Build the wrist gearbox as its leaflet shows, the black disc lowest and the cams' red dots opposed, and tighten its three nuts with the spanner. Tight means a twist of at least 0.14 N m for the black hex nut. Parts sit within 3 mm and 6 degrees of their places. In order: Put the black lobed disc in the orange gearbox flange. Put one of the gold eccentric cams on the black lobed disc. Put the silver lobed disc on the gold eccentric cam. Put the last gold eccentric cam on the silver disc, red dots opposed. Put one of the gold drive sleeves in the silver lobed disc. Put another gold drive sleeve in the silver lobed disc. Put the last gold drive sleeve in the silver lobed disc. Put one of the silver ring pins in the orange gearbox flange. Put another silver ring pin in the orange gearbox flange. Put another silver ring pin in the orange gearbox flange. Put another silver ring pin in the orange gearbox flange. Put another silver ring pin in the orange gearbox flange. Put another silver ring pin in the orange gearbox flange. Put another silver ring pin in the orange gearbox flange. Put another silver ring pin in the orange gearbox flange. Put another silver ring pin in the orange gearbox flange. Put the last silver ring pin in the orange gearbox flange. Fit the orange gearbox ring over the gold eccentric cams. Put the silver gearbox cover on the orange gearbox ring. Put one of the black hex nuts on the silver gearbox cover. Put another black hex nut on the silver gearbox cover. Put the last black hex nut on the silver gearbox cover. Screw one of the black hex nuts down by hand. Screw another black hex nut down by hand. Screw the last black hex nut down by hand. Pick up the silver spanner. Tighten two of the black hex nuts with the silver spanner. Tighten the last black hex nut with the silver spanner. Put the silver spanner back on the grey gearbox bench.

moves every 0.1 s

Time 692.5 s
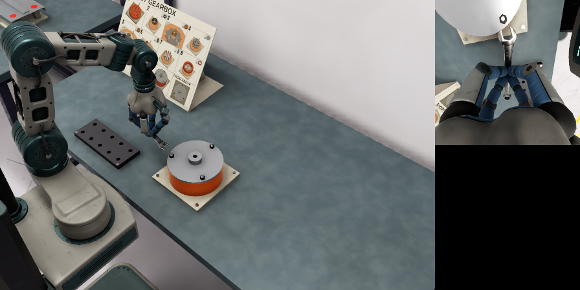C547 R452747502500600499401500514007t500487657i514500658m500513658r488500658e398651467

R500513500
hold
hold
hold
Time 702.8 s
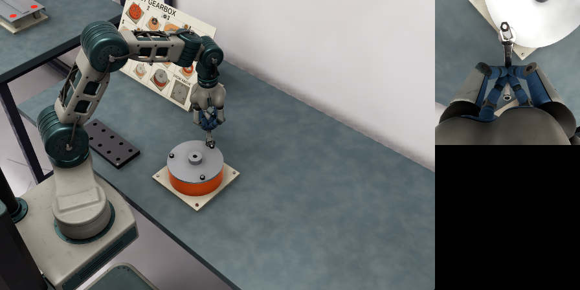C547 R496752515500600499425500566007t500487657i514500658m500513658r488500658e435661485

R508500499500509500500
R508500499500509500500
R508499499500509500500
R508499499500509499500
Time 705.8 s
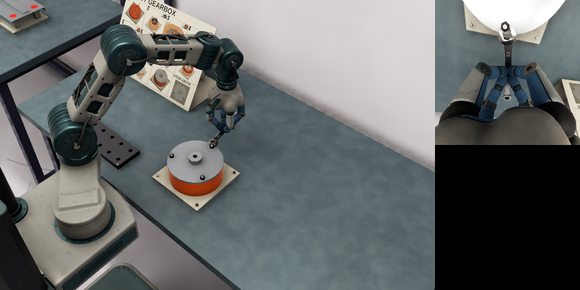C547 R509752512500600500479500598007t500487657i514500658m500513658r488500658e445664486

R506500494499509500500
R505500495499507500500
hold
hold
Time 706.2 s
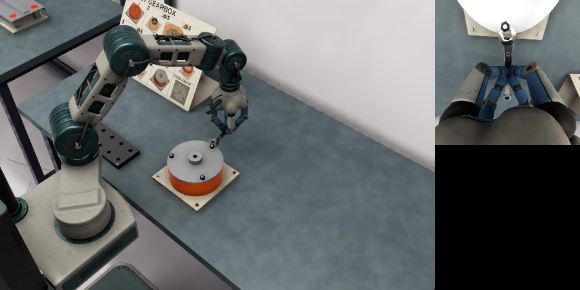C547 R511752511500600500489500599007t500487657i514500658m500513658r488500658e447665485

hold
R501499497500502500500
R504499495500506500500
R505500493500509500500
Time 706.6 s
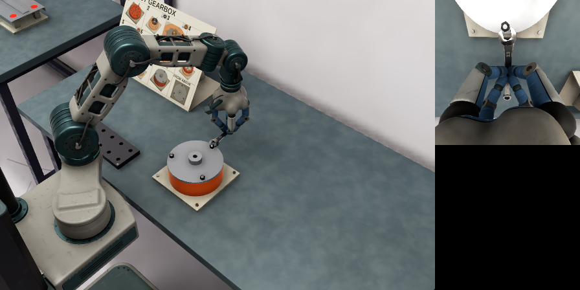C547 R512752510500600500495500600007t500487657i514500658m500513658r488500658e447665485

R505500493500509500500
R505499493500509500500
R505500493499509500500
R504500492499509500500
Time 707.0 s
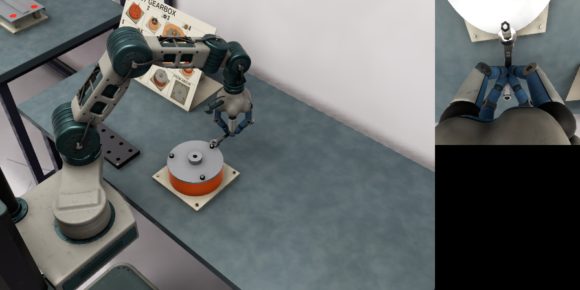C547 R514752508500600499509501600007t500487657i514500658m500513658r488500658e449665485

R504499492500509500500
R503499494500506500500
hold
hold
R499500498
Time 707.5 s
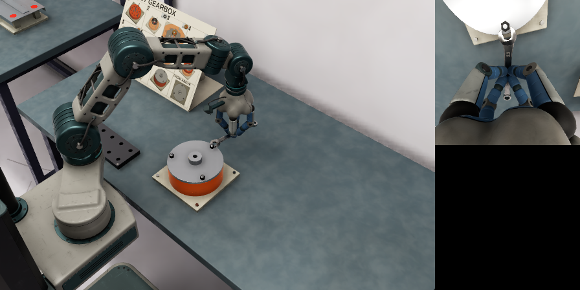C547 R515752507501600500517500599007t500487657i514500658m500513658r488500658e450665484

R501500495500503500500
R502499493500506500500
R503500492500508501500
R503501491499509501500
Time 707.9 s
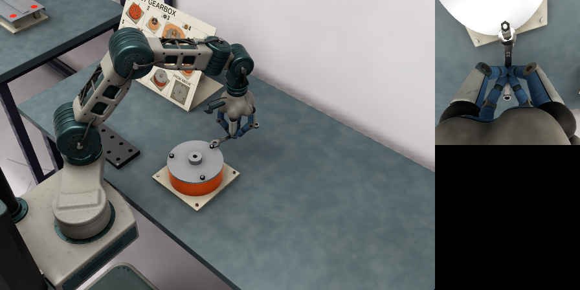C547 R516752505501600500525500597007t500487657i514500658m500513658r488500658e450665483

R503500491499509500500
R502500491499509500500
R502499491500509500500
R502499491500509500500
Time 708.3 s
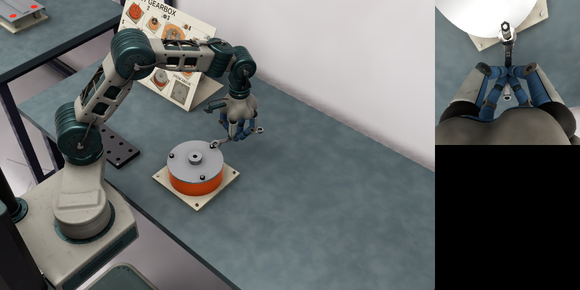C547 R518752502501600500539500592007t500487657i514500658m500513658r488500658e451665482

R501500493500506500500
R501500496
hold
hold
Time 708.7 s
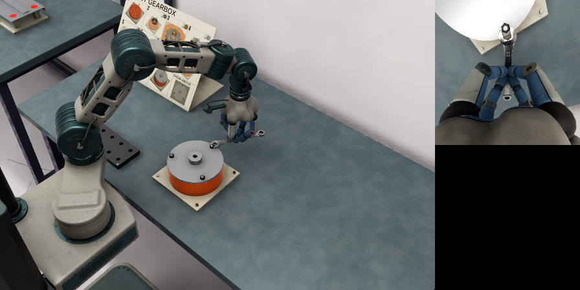C547 R518752501500600500544500590007t500487657i514500658m500513658r488500658e451665482

R500499498
R498499498500497500500
R496499498500496500500
R495500497500496500500
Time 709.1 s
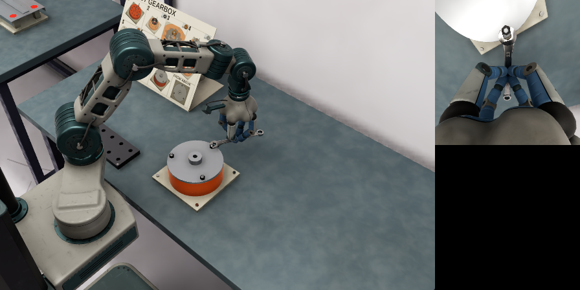C547 R517752501500600500543500591007t500487657i514500658m500513658r488500658e451665482

R495500496499496500500
hold
hold
hold
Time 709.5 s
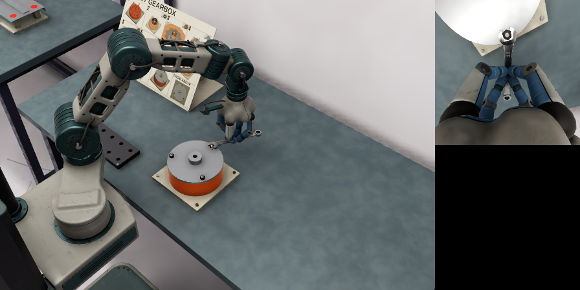C547 R516752500500600500541500591007t500487657i514500658m500513658r488500658e449664482

R502500493500507501500
R503499488500515500500
R504500486500518500500
R503500485500519500500
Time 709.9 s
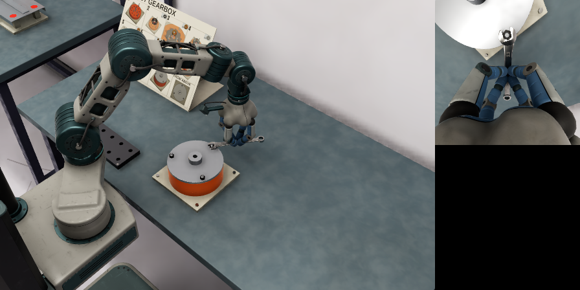C547 R517752496500600500559500581007t500487657i514500658m500513658r488500658e450664480

R502499485500519500500
R501499485499519500500
R500499485499519500500
R499500485500519500500
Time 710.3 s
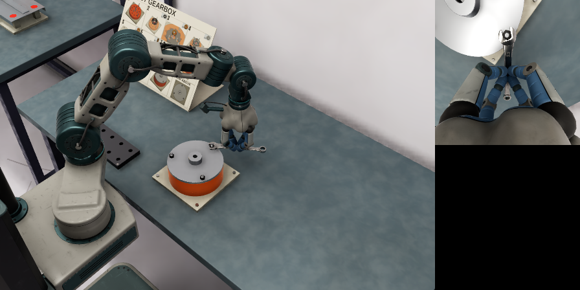C547 R517752491500600500580500561007t500487657i514500658m500513658r488500658e450663478

R498500485500519500500
R497499485499519500500
R496499485499520500500
R495499486499519500500
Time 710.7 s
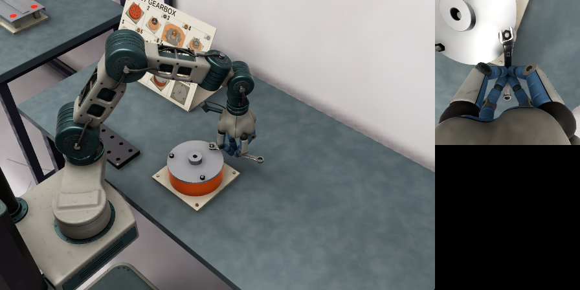C547 R515752486500600500593500536007t500487657i514500658m500513658r488500658e448662476

R497499490499512500500
hold
hold
hold
R501500498500498501500
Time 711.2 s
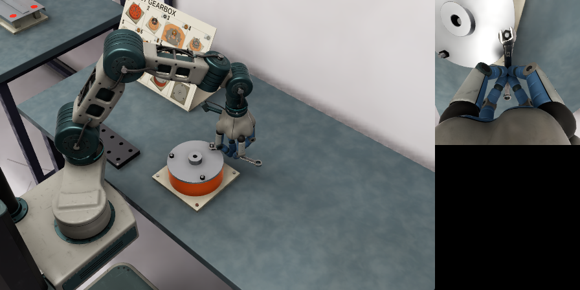C547 R515752485500600500596500529007t500487657i514500658m500513658r488500658e448661475

R503500499500496501500
R508499497
R513499495
R515497495499499500500
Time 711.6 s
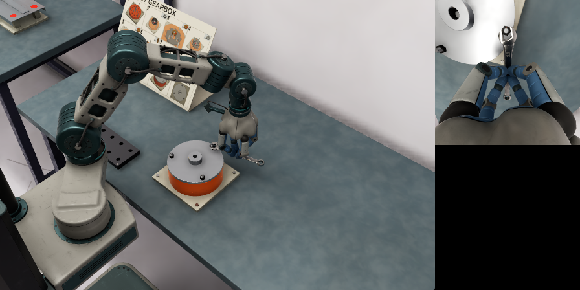C547 R517752485500600500595500532007t500487657i514500658m500513658r488500658e450662475

R514493495
R508485497e503503500
R501480498500497500500
R496479491500492500500
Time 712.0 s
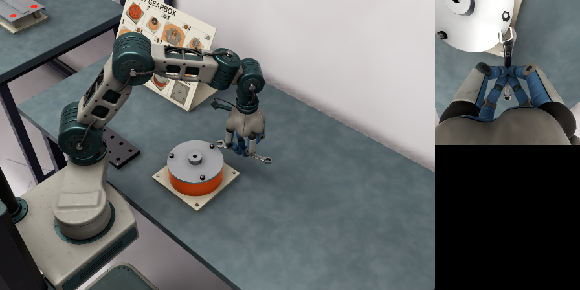C547 R521746483500600500594500534007t500487657i514500658m500513658r488500658e452663475

R495483481500486500500
R493491471500478500500
R490500465500473500500
R491509468500476501500
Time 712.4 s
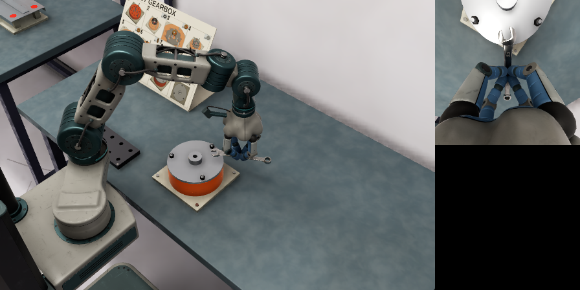C547 R518742472500600500580500560007t500487657i514500658m500513658r488500658e448660471

R493514475500482501500
R496517485500490500500
R498518494499496500500
R500512500499499500500
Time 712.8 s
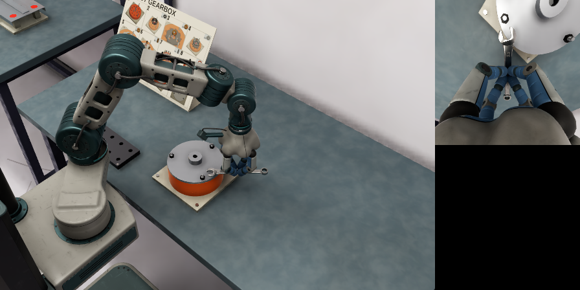C547 R516749465499600500568500573007t500487657i514500658m500513658r488500658e448660468

hold
R500500500
hold
hold
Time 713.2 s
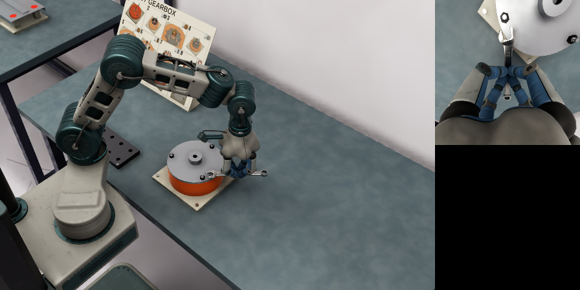C547 R516750465500600500568501573007t500487657i514500658m500513658r488500658e449660469

R499500500500499500500
R497500502500497500500
R496501503500495500500
R496502502500496500500
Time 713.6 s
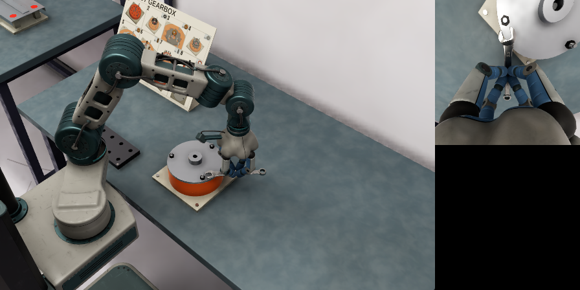C547 R515751466499600500564501576007t500487657i514500658m500513658r488500658e448660469

R496503502500497500500
R495503501
R495502500
R495500498
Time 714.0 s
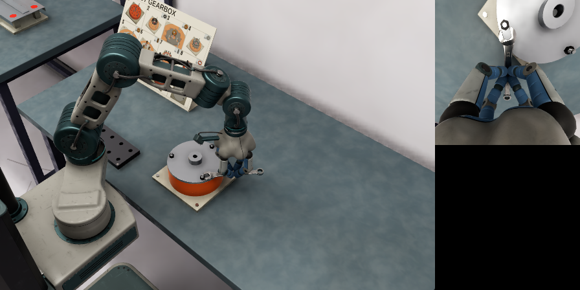C547 R513752466500600500563500578007t500487657i514500658m500513658r488500658e447660469

R493500497
R493499497
R495500497
R496500498500499500500
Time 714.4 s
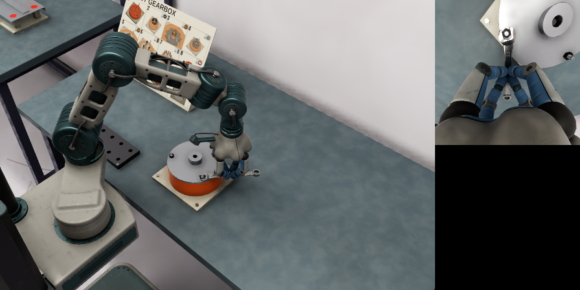C547 R511752465500600500563501577007t500487657i514500658m500513658r488500658e445659469

R497499499
R498499499
hold
hold
R499500495500506501500
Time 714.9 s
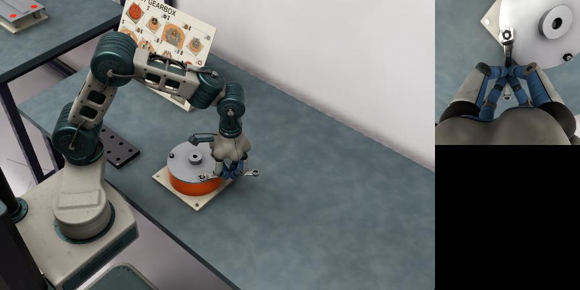C547 R510752465500600500563500578007t500487657i514500658m500513658r488500658e444659468

R500500491500512501500
R499500490500514501500
R499499489500514500500
R498500489500515500500
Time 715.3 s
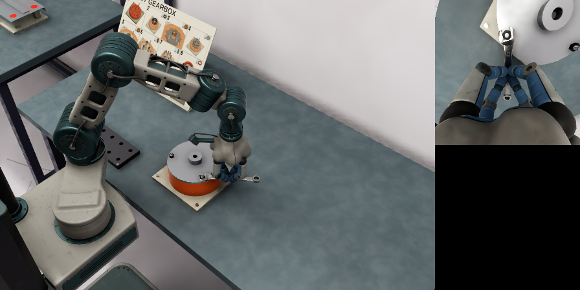C547 R510752462500600500576500565007t500487657i514500658m500513658r488500658e444658467

R498499490499514500500
R498500493499509501500
hold
hold
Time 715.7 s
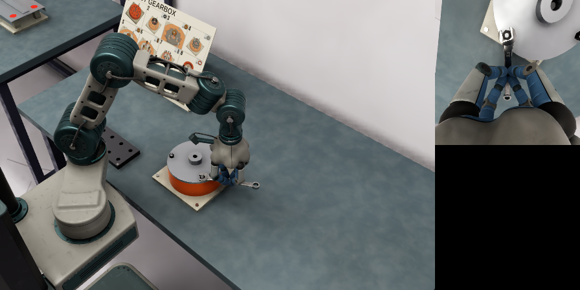C547 R510752459500600500584500555007t500487657i514500658m500513658r488500658e444658467

hold
R499500499500499500500
R500500500499497500500
R506500501499497500500
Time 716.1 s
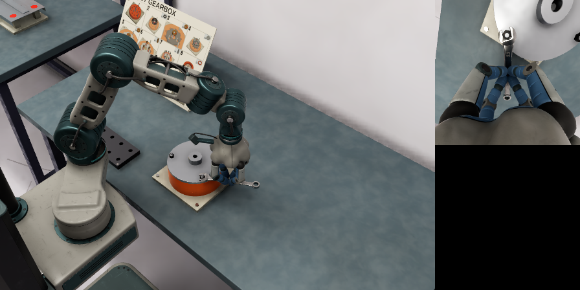C547 R510752460500600500582500557007t500487657i514500658m500513658r488500658e444658467

R511499501
R516497500
R515494500
R509486500
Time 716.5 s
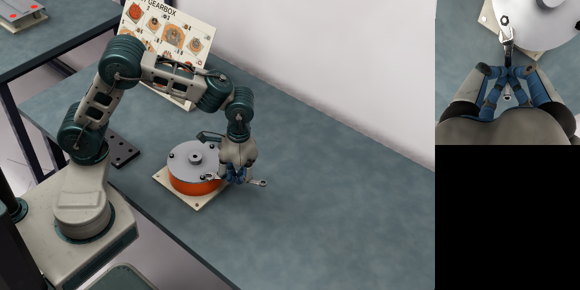C547 R515750460499600500582501557007t500487657i514500658m500513658r488500658e448659467

R504481502500499500500
R504480509500496500500e496501503
R508484517500492500500
R513494529500487500500
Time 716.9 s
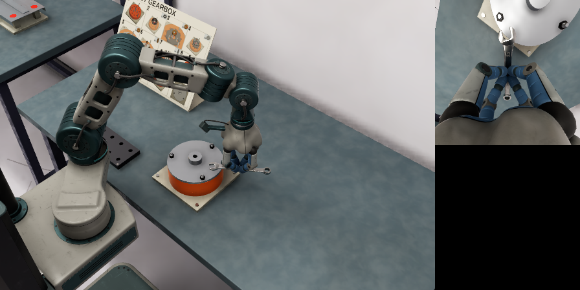C547 R518743465500600500577500564007t500487657i514500658m500513658r488500658e448659468

R518504537500484500500
R522510543500481500500
R523512546500479500500
R523513547501479499500
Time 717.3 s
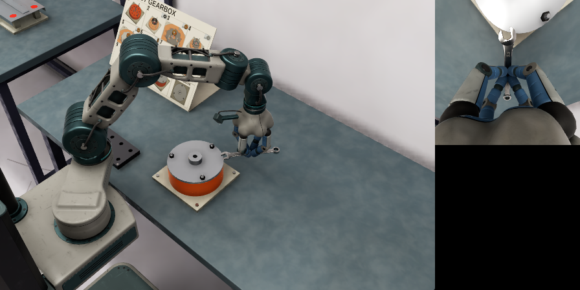C547 R527747483499600499556501583007t500487657i514500658m500513658r488500658e457664475

R523514547501479499500
R523516547501479500500
R524519547500480500500
R524520546500480499500e527526522
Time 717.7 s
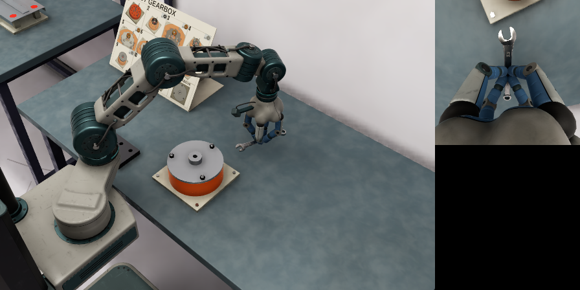C547 R536753501499600499532501595007t500487657i514500658m500513658r488500658e469672483

R523519545501480499500e526530521
R521518543501481499500e527528520
R520518539501482499500e525525517
R516516530501486499500e521522513
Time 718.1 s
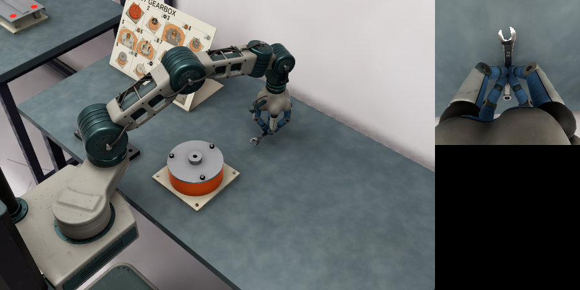C547 R546762521499600499501501600007t500487657i514500658m500513658r488500658e480684492

R511514520501491499500
R506514510501496499500
R503516503
R501515500
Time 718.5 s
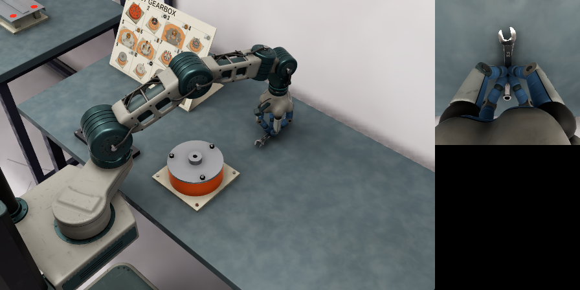C547 R548769525500600499496501600007t500487657i514500658m500513658r488500658e484690494

R500512500
hold
R500502500
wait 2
R499500500t500521487i467500477m500469478r531500477
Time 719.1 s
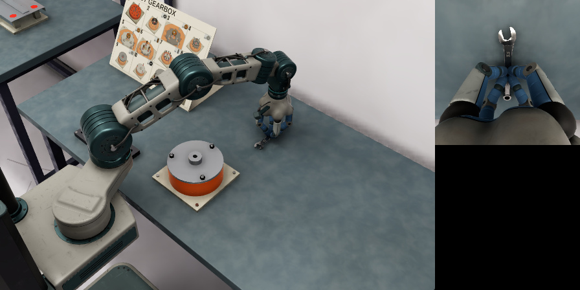C547 R548771525500600500496500600007t500487657i514500658m500513658r488500658e484691494

Rt500513491i476500484m500478485r522500484
Rt500499497i495500494m500496495r503500495
Rt500489500i509500499m500510499r489500499
Rt500487501i512500500m500512500r487500500
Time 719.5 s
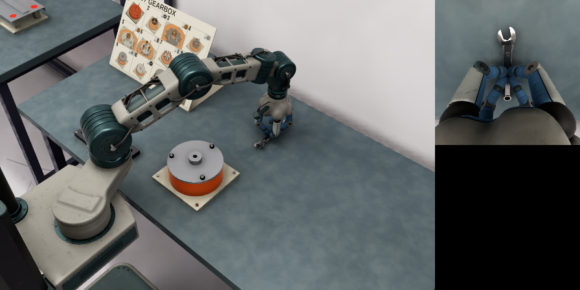C547 R548771525500600500496500600011t500485656i514500656m500514656r486500656e484691494

Rt500488502i513500501m500513502r486500502
Rt500495501i507500501m500507501r493500501
Rt500500501i502500501m500502501r498500501
R500499499t500502500i499500500m500499500r501500500
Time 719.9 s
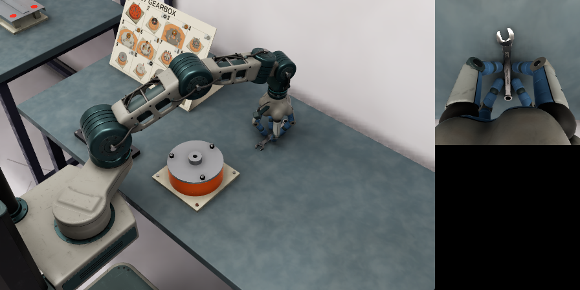C547 R548771525500600500496500600033t500474658i526500657m500526657r474500657e484691494

R500491499
R498482498t500494500i506500500m500506500r494500500
R491472494t500482500i518500500m500518500r482500500
R482466488t500474500i529500500m500529500r471500500
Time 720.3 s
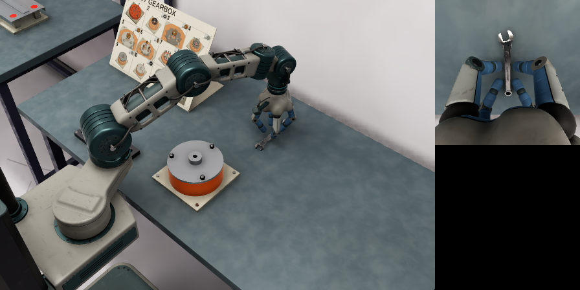C547 R547764524500600500496500600043t500469658i531500658m500531658r469500657e482686493

R471465480t500477500
R464467474e460466487
R460467471e455467485
R458467470e456470485
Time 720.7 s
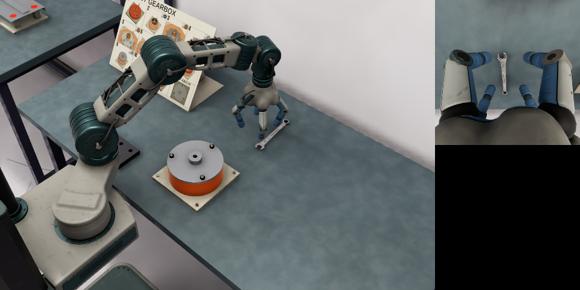C547 R533750514501600501496499600089t500446658i554500657m500554658r446500657e466672488

R458467470
R459467470
R459467471
R460468471
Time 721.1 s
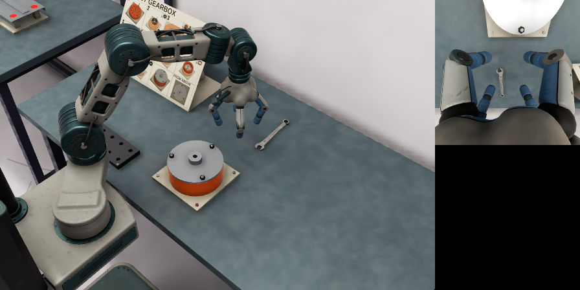C547 R515736501501600501496499600090t500446658i555500657m500555657r445500657e446660480

R463471473
R468475476
R476481483
R484487489
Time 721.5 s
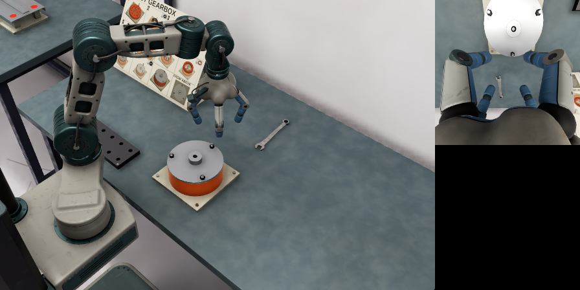C547 R502725492501600500496500600090t500446658i555500657m500555657r445500657e431653475

R492494495
hold
R500500499
hold
